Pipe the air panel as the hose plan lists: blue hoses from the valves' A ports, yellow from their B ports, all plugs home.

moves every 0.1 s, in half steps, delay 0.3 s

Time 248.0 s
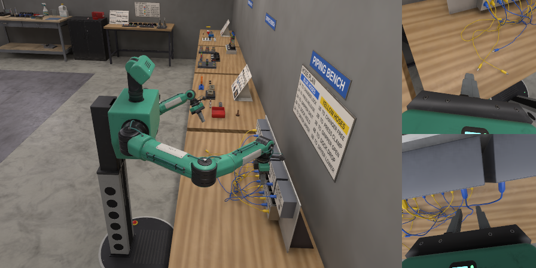C530 R580731540511599499500499400034e501674476 L516745721542584466438500422000e410736740

R414510413502486484500e386508414 L560522393512540508500e634496494
R414510413502488484500 L562518393512538506500e638512472
R415510415502488484500 L562514393512540506500e641512458
R413510415504486484500 L562502393514540506500
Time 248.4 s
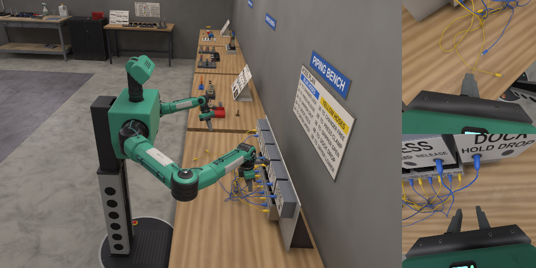C530 R562731523523597502509500400034e479674456 L528750698525590464418500443000e435732744

R415510417504486484500 L560488395516540504500
R415510417504486484500 L560480395516540502500e637486428
R415508417504486484500 L562476397514540502500e633458436
R415510419504486484500 L564476397514540500500e627440438
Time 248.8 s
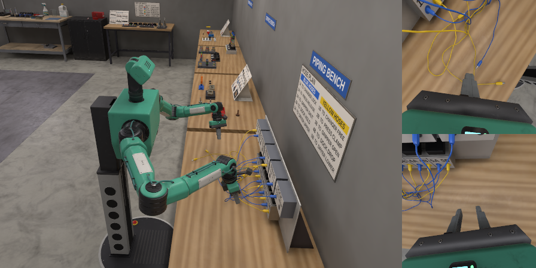C530 R545734505534594507519500402034e449676442 L542753676510594468405500469000e464734733

R415510421504486484500 L562476399516538500500e619438430
R415512421504488484500 L562486401516538498500e606452412
R419510425506488486500 L560502405514538498500e586470402
R425506431506488486500 L547544423510530498500
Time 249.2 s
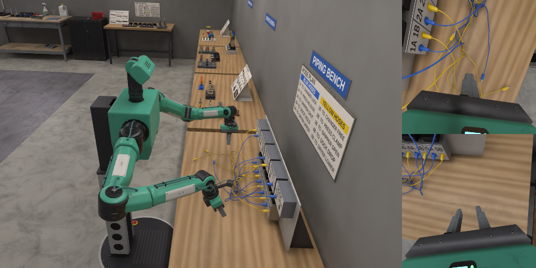C530 R527736487544589513529500404034e416674439 L556748653500598478400500499000e491723720

R433506439504490488500e406496528 L533586449506520496500
R443504453504492490500 L523604468504514496500
R453502463504492492500 L518598476504510496500
R465502469502494494500 L514582482502508498500
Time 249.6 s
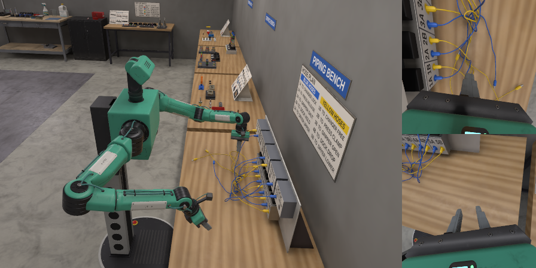C530 R511739471552583521537500407034e391671444 L568753635496599488403499523000e504721703

R476502476502496496500 L508570488500506498500
R486500488 L504552494
L500536496500502498500
R498496504 L498520500
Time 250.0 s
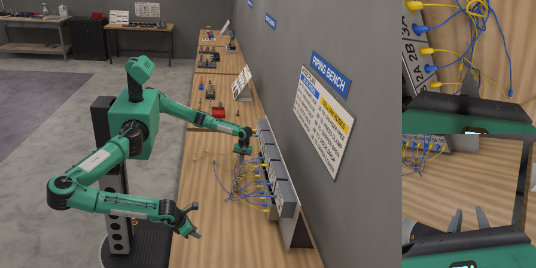C530 R502740463556579525541500409034e381672448 L572772630497600491405500531000e504726696

hold
hold
hold
hold
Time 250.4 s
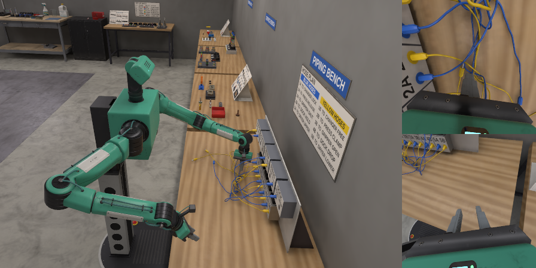C530 R501740462556579526542500409034e380672448 L573779629498600492405500532000e504728695

hold
R498498504 L498498504
R498496506 L498500506
hold
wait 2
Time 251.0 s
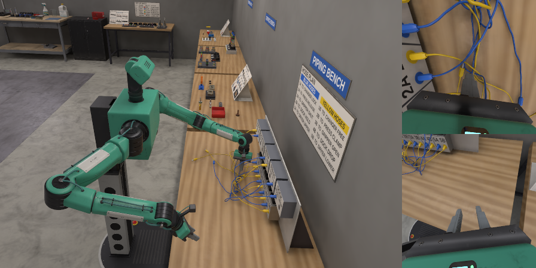C530 R501740462556579526542500409034e380672448 L573779630498600492405501532000e503728695

L498498502500500500523
hold
R498498502
hold
L500500502
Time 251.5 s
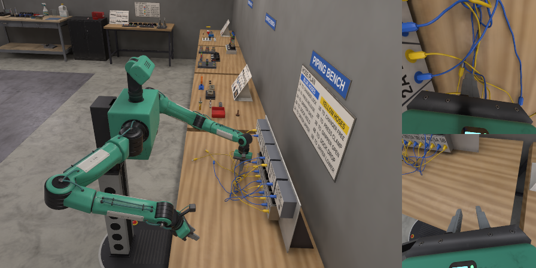C530 R501740462556579526542500409034e380672448 L573779630498600492405500532012e503728695

L506510500500502500500
L510524500500504500500
L514536500500506500500
L518540502500506500500
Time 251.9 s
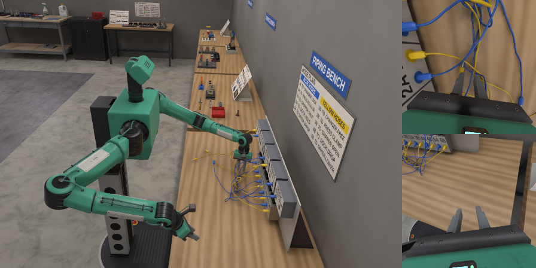C530 R501740462556579526542500409034e380672448 L574781629498600492406500533023e504728694

L518536502
L514530504
L510524504
L506516504500502498500
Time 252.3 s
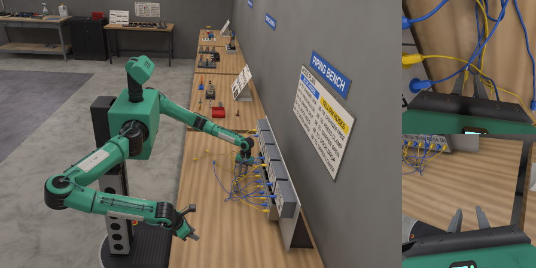C530 R501740462556579526542500409034e380672448 L577788629497600492407500536023e505729690

hold
hold
hold
hold
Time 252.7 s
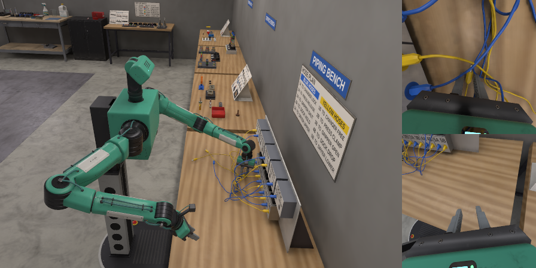C530 R501740462556579526542500409034e380672448 L579791630497600492407500537024e505729688

L502504504500500498476
hold
L500502502
hold
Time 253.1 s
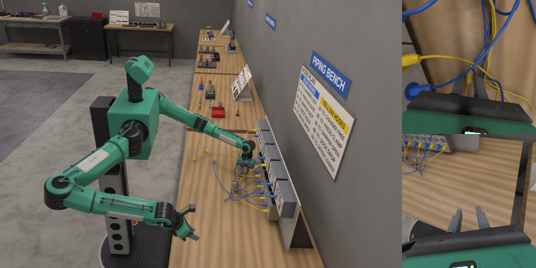C530 R501740462556579526542500409034e381672448 L579791630497600492407500537014e505729688

hold
hold
L498504502498500500500
hold
hold
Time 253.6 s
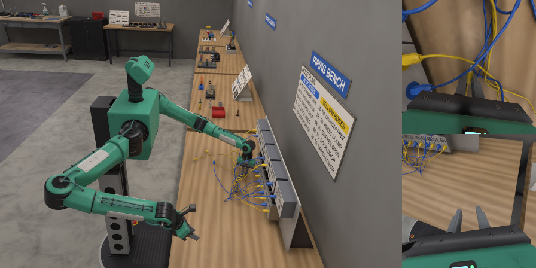C530 R501740462556579526542500409034e381672448 L579791630497600492407500537013e505729688

L494486506
L488468508
L482444512500496500500
L476426512500492500500
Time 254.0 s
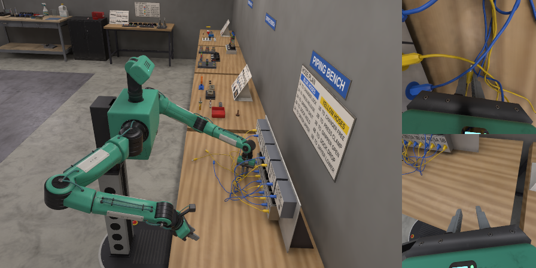C530 R501740462556579526542500409034e381672448 L579790630497600492407500537013e505729689

L480424510500476500500
L486432504500460500500
L492442498500450500500
L494450494500446502500e504492500
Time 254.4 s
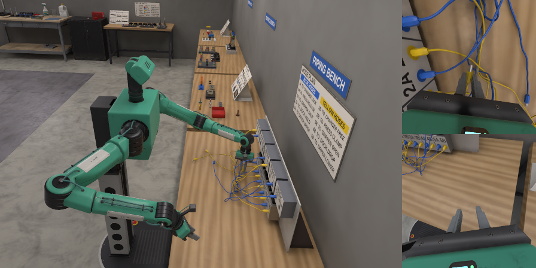C530 R501740462556579526542500409034e380672448 L575775632499600492403501525013e504727695

L496454496500446502500
L496454496500446500500
L496454496500444500500
L496454494500444500500
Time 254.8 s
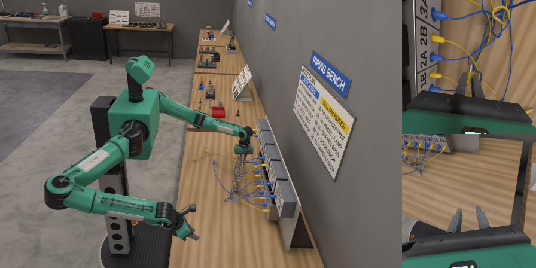C530 R501740462556579526542500409034e380672448 L574766631501600492400500491013e504725696

L496454494500444500500
L496454494500444500500
L494454496500446500500e510490492
L494452496500446500500e516472504
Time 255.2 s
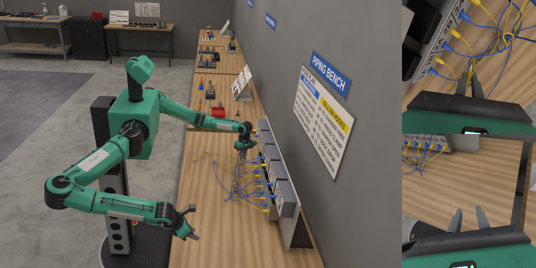C530 R501740462556579526542500409034e380672448 L574757629504600493413500451013e505726695

L494454498500446500500e520460512
L494454498498444500500e520454514
L496454498498444500500e520452512
L496454496500446500500e522446510
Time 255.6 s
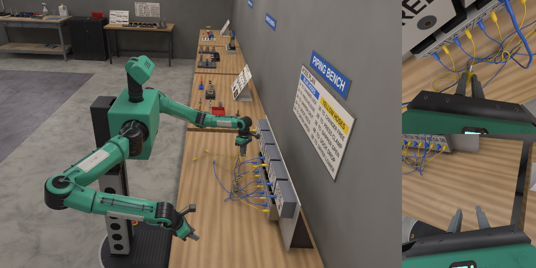C530 R501740462556579526542500409034e380672448 L573747628507600495439501421013e508721695

L496456496500446502500e522444508
L500458498498448500500e520442508
L524472498498458500500e522448492
L552486497500472500500e522464472
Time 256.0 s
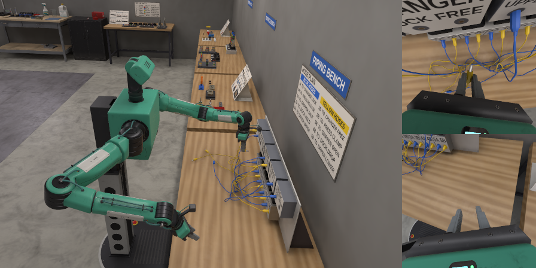C530 R501740462556579526542500409034e380672448 L572738627508600498475501403013e512710698

L564500497500486500500e521480458
L560508499e517486462
L546510501
L530506501
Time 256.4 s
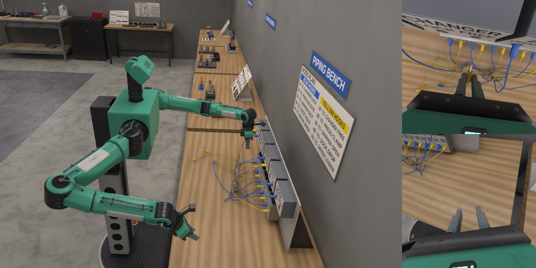C530 R501740462556579526542500409034e380672448 L582734626508600500498500400013e516702694

L514502504
hold
hold
L498498500
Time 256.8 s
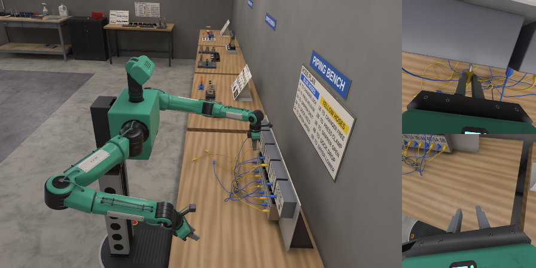C530 R501740462556579526542500409034e380672448 L589736626509600500498500400013e518700690

hold
L502498502
L504500502
L506500502
L508498502
